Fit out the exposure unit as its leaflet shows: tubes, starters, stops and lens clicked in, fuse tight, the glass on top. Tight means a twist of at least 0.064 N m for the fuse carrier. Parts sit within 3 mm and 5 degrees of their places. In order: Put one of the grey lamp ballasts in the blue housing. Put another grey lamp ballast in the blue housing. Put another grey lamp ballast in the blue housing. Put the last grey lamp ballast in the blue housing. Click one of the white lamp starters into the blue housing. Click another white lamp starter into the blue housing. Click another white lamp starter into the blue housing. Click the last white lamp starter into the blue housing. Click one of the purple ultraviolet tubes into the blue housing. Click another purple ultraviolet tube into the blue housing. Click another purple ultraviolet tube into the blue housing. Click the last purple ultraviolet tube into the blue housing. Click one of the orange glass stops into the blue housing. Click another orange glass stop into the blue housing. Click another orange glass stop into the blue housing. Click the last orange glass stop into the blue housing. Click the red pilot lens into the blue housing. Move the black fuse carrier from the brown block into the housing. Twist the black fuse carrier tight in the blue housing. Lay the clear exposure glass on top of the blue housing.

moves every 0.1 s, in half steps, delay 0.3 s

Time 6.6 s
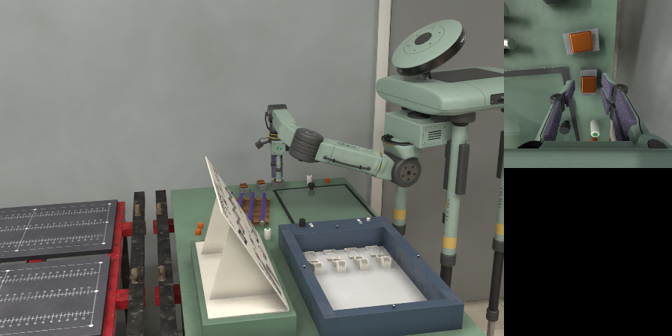C518 R521702829500600500493500600045e540646741

R500506500498500500460
R500504500500500500460
R500502500500500500462
R500498500
R500490500
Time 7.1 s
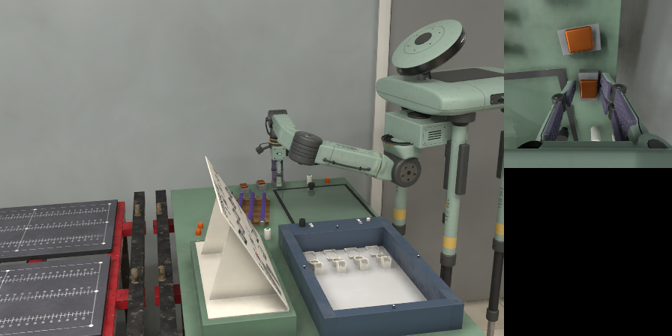C518 R521706829500600500493500600034e539648741

R500480500
R500460500
R500444500
R500446500
R500462500
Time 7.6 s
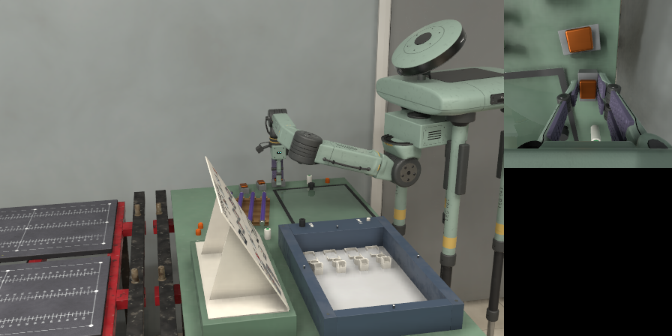C518 R521705829500600500493500600030e539647741

R500478500
hold
hold
hold
hold
